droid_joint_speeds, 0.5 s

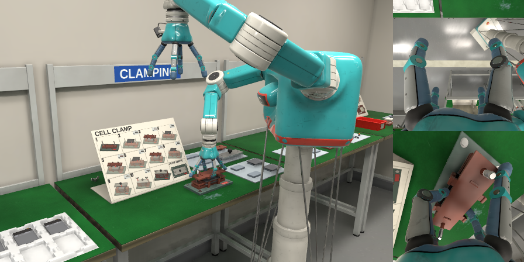R joints 68 35 -102 102 66 -62 -33, 345 -147 62, -2 -4 -100, -53 85 -2, 48, tips 0 -31 123, 85 0 117, 0 31 123, -90 0 114. L joints 89 73 -51 96 -72 115 -42, 427 335 537, 0 0 -100, 0 -100 0, 126, tips 0 73 123, 73 0 123, 0 -73 123, -73 0 123. Torso joints 598. Base. Camera 313 1237 614, 6 -97 -25, -100 -7 2

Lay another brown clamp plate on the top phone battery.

[-0.02, -0.02, -0.01, -0.04, -0.02, 0.02, -0.01, 0.74, 0.000, 0.000, 0.000, 0.000, 0.000, 0.000, 0.000, 0.000, 0.000, 0.000, 0.000, 0.000, 0.00, 0.00, 0.00, 0.00, 0.00, 0.00, 0.00, 0.00, 0.000, 0.000, 0.000, 0.000, 0.000, 0.000, 0.000, 0.000, 0.000, 0.000, 0.000, 0.000, 0.000, 0.000, 0.000, 0.000]
